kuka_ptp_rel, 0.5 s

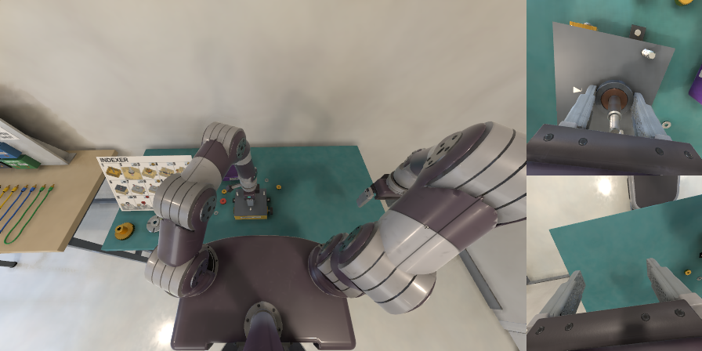R joints 45 -9 39 109 0 41 -45, 267 -393 305, 0 0 -100, 0 100 0, 94. L joints -21 42 34 92 -1 12 -67, 396 61 73, 0 0 -100, 100 3 0, 54. Torso joints 870. Base. Head 0 57. Camera 12 -2 873, 54 0 -84, 0 -100 0

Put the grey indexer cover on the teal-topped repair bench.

R: PTP_REL {A1 0.15, A2 -0.09, A3 0.02, A4 0.10, A5 0.05, A6 -0.05, A7 -0.19}
L: PTP_REL {A1 -0.17, A2 -3.25, A3 -0.50, A4 2.16, A5 -0.03, A6 1.56, A7 0.19}
L: GRIP(44.8)
